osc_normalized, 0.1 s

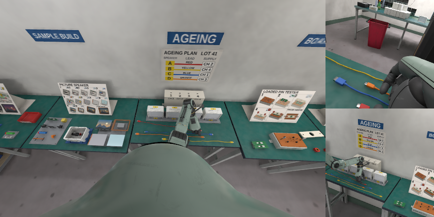R 486 -311 815, -2 -38 -93, -100 2 1, 12, tips 22 34 128, 23 79 131, 8 52 90, -13 48 80. Base. Camera 103 -1 1676, 58 -1 -82, -2 -100 0

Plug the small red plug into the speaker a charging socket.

[0.006, -0.031, -0.038, 0.000, 0.000, 0.000, 0.78, 0.000, 0.000, 0.000, 0.000, 0.000, 0.000, 0.000, 0.000, 0.000, 0.000, 0.000, 0.000, 0.000, 0.000, 0.000]
